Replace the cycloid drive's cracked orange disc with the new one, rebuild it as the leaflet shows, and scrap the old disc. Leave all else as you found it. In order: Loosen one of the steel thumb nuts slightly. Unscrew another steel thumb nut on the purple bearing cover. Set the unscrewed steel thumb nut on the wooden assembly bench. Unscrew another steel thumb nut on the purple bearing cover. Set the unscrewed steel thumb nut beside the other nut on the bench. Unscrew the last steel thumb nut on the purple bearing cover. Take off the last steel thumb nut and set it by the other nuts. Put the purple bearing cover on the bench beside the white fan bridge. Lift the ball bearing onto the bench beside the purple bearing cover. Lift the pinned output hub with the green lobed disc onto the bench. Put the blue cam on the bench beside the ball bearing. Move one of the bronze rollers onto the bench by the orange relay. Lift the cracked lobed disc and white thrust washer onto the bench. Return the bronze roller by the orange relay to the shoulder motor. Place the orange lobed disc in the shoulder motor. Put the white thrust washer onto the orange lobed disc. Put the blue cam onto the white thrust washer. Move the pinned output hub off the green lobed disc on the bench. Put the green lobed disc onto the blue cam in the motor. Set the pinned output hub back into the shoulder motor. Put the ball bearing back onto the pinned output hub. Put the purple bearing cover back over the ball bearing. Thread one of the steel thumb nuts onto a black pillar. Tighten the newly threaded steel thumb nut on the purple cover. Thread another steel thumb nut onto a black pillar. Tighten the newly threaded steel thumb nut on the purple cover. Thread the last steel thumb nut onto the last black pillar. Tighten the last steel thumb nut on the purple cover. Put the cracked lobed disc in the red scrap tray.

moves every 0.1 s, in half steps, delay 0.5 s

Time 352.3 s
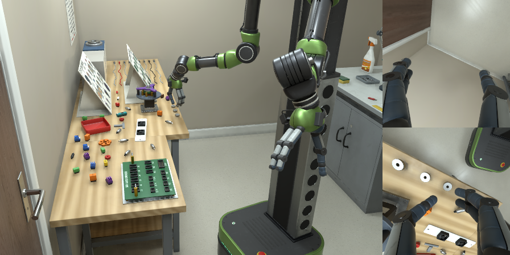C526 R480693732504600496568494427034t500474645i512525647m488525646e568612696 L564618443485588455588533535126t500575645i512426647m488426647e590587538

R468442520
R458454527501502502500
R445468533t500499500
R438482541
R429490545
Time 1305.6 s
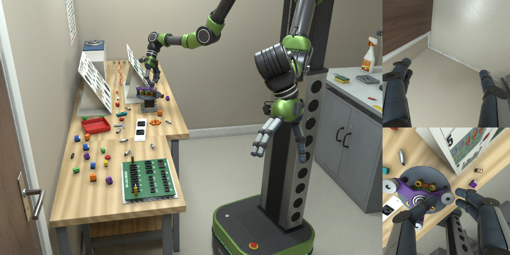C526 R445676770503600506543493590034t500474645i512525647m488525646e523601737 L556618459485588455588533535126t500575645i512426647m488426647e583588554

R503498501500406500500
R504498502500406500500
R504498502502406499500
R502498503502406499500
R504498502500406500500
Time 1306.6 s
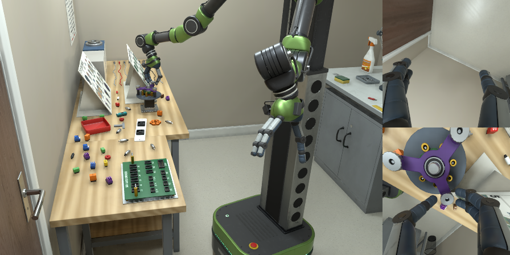C526 R445676771494600504414493551034t500474645i512525647m488525646e506590741 L556618459485588455588533535126t500575645i512426647m488426647e583588554

R500498500500404500500
R501500502500406500500
R501500502500406500500
R501500502502406499500
R500500500503406501500
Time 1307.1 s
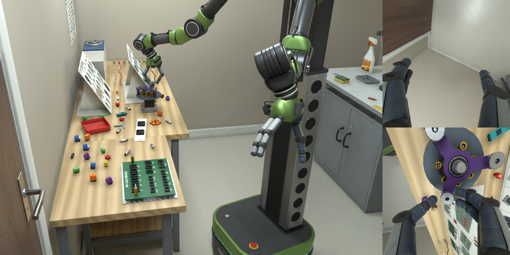C526 R445676771493600499402493480034t500474645i512525647m488525646e507592736 L556618459485588455588533535126t500575645i512426647m488426647e583588554

R500500500501406502500
R500498500501406502500
R501498502500406500500
R500498500500406500500
R498500501500406500500
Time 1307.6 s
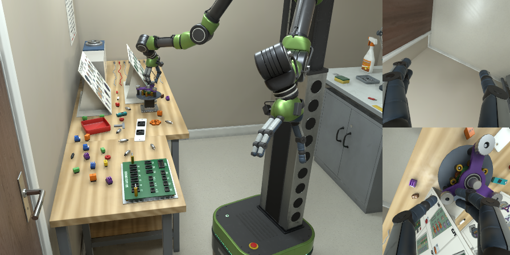C526 R445676772496600494441493419034t500474645i512525647m488525646e514598731 L556618459485588455588533535126t500575645i512426647m488426647e583588554

R498500501501408502500
R501500502499414503500
R501498502499426503500
R501498502501438502500
R501498502501454502500
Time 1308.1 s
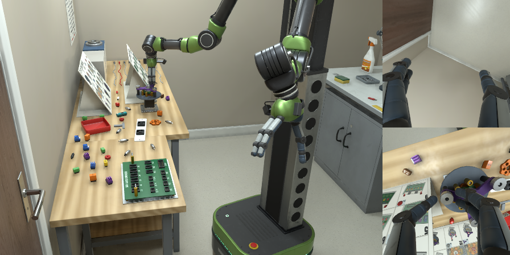C526 R444676771501600493511493401034t500474645i512525647m488525646e524604727 L556618459485588455588533535126t500575645i512426647m488426647e583588554

R501500502500468500500
hold
hold
hold
R503498501
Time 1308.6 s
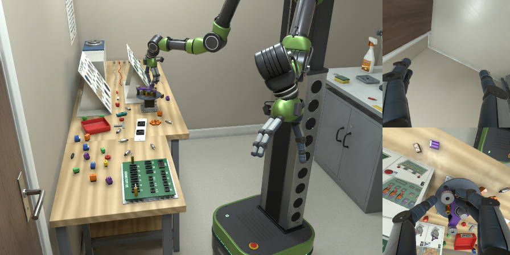C526 R444675771504600495565494424034t500474645i512525647m488525646e531606726 L556618459485588455588533535126t500575645i512426647m488426647e583588554

hold
Rt500503500i500496500m500497500
Rt500504500i500495500m500496500
Rt500504500i500495500
Rt500504500i500495500m500496500
Rt500504500i500495500m500496500
Rt500504500i500495500m500496500
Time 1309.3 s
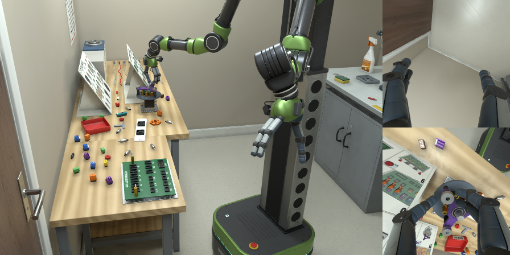C526 R444675771505600496572493431034t500474645i512525647m488525646e532607726 L556618459485588455588533535126t500575645i512426647m488426647e583588554

Rt500504501i500500499m500496501
Rt500504500i500500499m500496500
Rt500499500m500495500
Rt500504498i500495499m500498499
Rt500507497i500492498m500495498
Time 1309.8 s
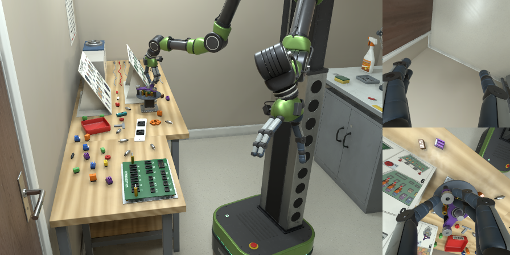C526 R444676771505600495572493431022t500480645i512519647m488519646e532607726 L556618459485588455588533535126t500575645i512426647m488426647e583588554

Rt500508497
Rm500495498
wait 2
R501498502500506500500i500493498m500495498
R501500502500514500500
R502500503500526500500t500508497
R502500503500538500500m500494498
R502498503500548500500i500492498
R502498503500552500500
R504498502500554500500
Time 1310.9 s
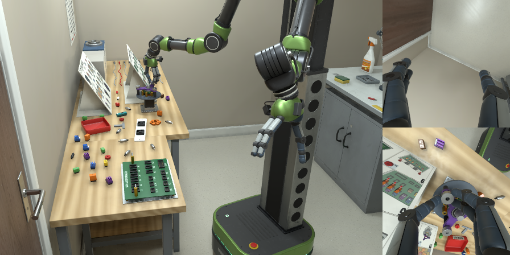C526 R444676771505600495572493431017t500483645i512518646m488517646e532607726 L556618459485588455588533535126t500575645i512426647m488426647e583588554

R504500502500554500500
R504500502500554500500m500493498
R504500502500554500500t500509497
R503498501500556500500i500491497
R503498501500556500500
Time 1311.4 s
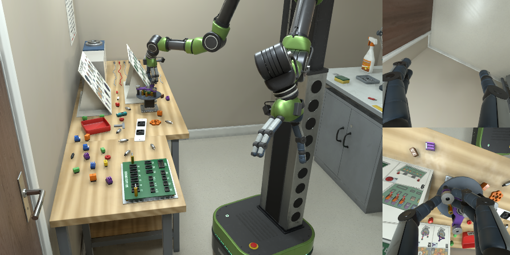C526 R444676771503600494548493413017t500483645i512518646m488516646e529606726 L556618459485588455588533535126t500575645i512426647m488426647e583588554

R504498502500554500500
R504498502500554500500
R504498499502554499500
R504498499499554498500
R504498499499554498500
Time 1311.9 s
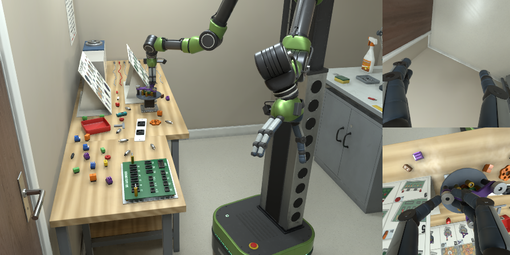C526 R444676772500600493508493401017t500483645i512518647m488516646e525604726 L556618459485588455588533535126t500575645i512426647m488426647e583588554

R504498499499556498500
R504498499500556500500
R504498499500554500500
R504500499500554500500
R504498499500554500500
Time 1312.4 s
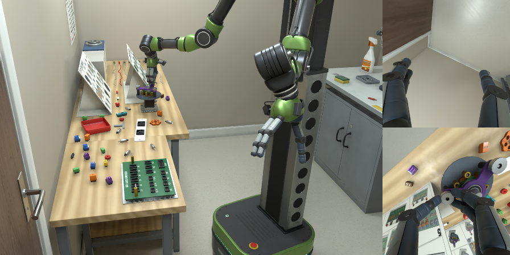C526 R445676772497600494466494406017t500483645i512517646m488516646e519601728 L556618459485588455588533535126t500575645i512426647m488426647e583588554

R504498499500554500500
R504498499499554498500
R503498498499554498500
R503500498500556500500
R503500498500554500500
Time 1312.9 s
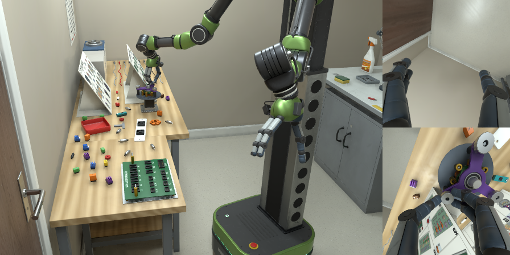C526 R445676772495600496430493429016t500483645i512517646m488516646e514598731 L556618459485588455588533535126t500575645i512426647m488426647e583588554

R503500498498554501500
R502498499498554501500
R501500497498556501500
R502498499499554498500
R502498499499554498500
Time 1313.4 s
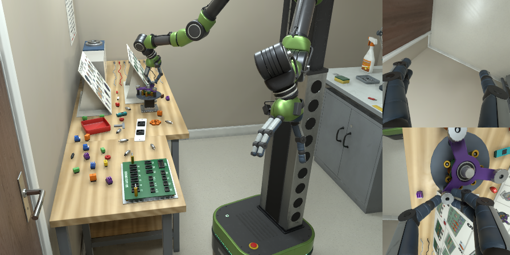C526 R445676772494600498407494465016t500483645i512517646m488516646e509594734 L556618459485588455588533535126t500575645i512426647m488426647e583588554

R502498499500554500500
R501498497498554501500
R501498497498554501500
R502498499498554501500
R501498497500556500500
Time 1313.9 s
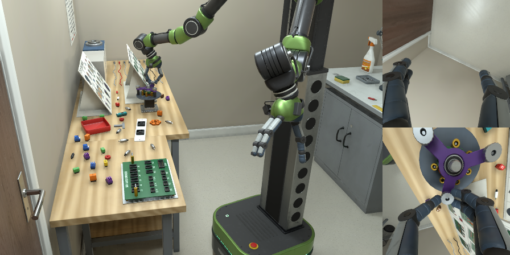C526 R445676771493600501400493507016t500483645i512517646m488516646e506590738 L556618459485588455588533535126t500575645i512426647m488426647e583588554

R501498497500556500500
R501498497500554500500
R499498498498554501500
R500498500499554503500
R500498500501554502500
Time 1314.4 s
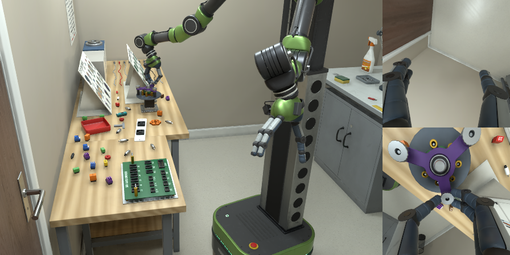C526 R445676771495600503412494547016t500483645i512517646m488516646e505589741 L556618459485588455588533535126t500575645i512426647m488426647e583588554

R500498500501554502500
R500498500500554500500
R499498498498556501500
R499498498498556501500
R499498498499554503500
